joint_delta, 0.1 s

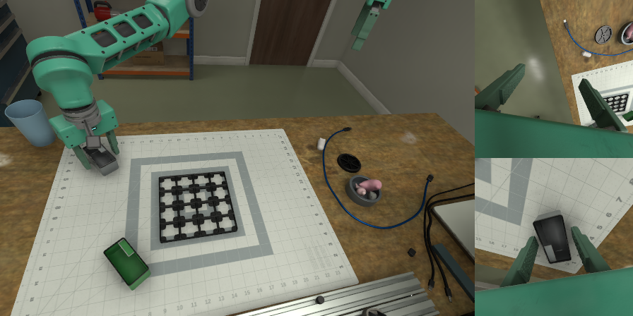R joints 98 -28 31 84 146 107 71, -47 -579 924, 0 0 -100, -40 -92 -1, 62. L joints -35 34 6 78 106 163 141, 468 -93 1184, 0 0 -100, 0 -100 0, 104. Torso joints 536. Base. Camera 332 -870 1414, -10 66 -74, 94 31 14

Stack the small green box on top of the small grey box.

R496485529526472556476508 L500501499500501499501500 B500500500
